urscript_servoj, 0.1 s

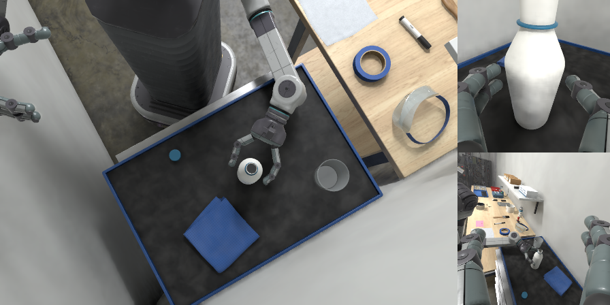R joints 54 8 -13 112 108 -86 55, 423 32 544, -30 95 -10, 91 31 28, 126, tips 0 -75 146, 12 74 147, -12 74 147. L joints -23 -5 38 114 -101 50 -165, 435 410 84, 95 -18 -25, -19 -98 0, 86, tips 0 52 146, 12 -51 147, -12 -51 147. Torso joints 415. Camera 537 373 1112, -13 -3 -99, -27 96 0
servoj([0.9475, 0.1457, -0.2193, 1.9545, 1.8877, -1.5002, 0.9544]) # right
rq_move(0) # right
set_thumb([0.000, -0.075, 0.146]) # right
set_index([0.012, 0.074, 0.147]) # right
set_middle([-0.012, 0.074, 0.147]) # right
servoj([-0.3963, -0.0914, 0.6587, 1.9813, -1.7623, 0.8708, -2.8778]) # left
rq_move(81) # left
set_thumb([0.000, 0.052, 0.146]) # left
set_index([0.012, -0.051, 0.147]) # left
set_middle([-0.012, -0.051, 0.147]) # left
set_torso([0.415])

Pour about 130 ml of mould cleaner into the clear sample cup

servoj([-0.3959, -0.0907, 0.6580, 1.9819, -1.7655, 0.8698, -2.8740]) # left
rq_move(82) # left
set_thumb([0.000, 0.051, 0.146]) # left
set_index([0.012, -0.050, 0.147]) # left
set_middle([-0.012, -0.050, 0.147]) # left
